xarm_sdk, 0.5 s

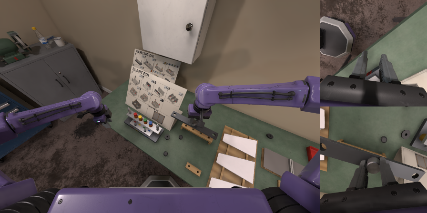R 413 -178 175, 0 -1 -100, 6 100 -1, 30. L 445 311 102, 0 0 -100, 99 13 1, 29. Base. Head 0 52. Camera 126 -1 676, 62 0 -79, 0 -100 0
right.set_servo_cartesian([412.6, -178.4, 175.4, -179.5, -0.2, 176.5])
right.set_gripper_position(267)
left.set_servo_cartesian([445.4, 311.1, 101.7, 179.7, -0.1, 97.3])
left.set_gripper_position(265)
base.move(0.0, 0.0, 0.0)
head.move(0.1, 51.9)

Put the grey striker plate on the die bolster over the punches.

right.set_servo_cartesian([435.1, -37.2, 175.2, -179.9, -0.2, 177.0])
right.set_gripper_position(0)
left.set_servo_cartesian([445.2, 311.7, 101.8, 179.7, 0.0, 97.3])
